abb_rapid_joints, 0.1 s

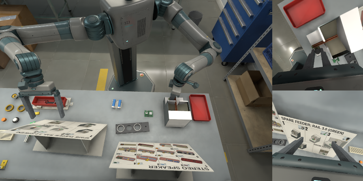R joints 85 110 -69 128 -103 79 -132, 399 -639 276, 47 -25 -85, -47 -88 0, 128. L joints 72 17 -71 102 75 -106 122, 562 19 112, 1 0 -100, 66 -75 0, 25. Torso joints 667. Base. Camera 823 -392 919, -45 25 -86, 50 87 0
T_ROB_R: MoveAbsJ [85.1,109.9,-69.4,128.2,-102.5,79.3,-132.5], vmax, fine, tool0;
T_ROB_R: g_MoveTo 128.0;
T_ROB_L: MoveAbsJ [72.0,17.2,-70.6,102.4,75.1,-106.4,121.5], vmax, fine, tool0;
T_ROB_L: g_MoveTo 25.0;
Set_torso [667.1];
Set_base [0.0,0.0,0.0];

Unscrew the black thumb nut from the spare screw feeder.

T_ROB_L: MoveAbsJ [70.1,16.3,-68.1,102.2,73.4,-108.9,146.4], vmax, fine, tool0;
T_ROB_L: g_MoveTo 22.4;
Set_base [0.1,-0.1,0.0];
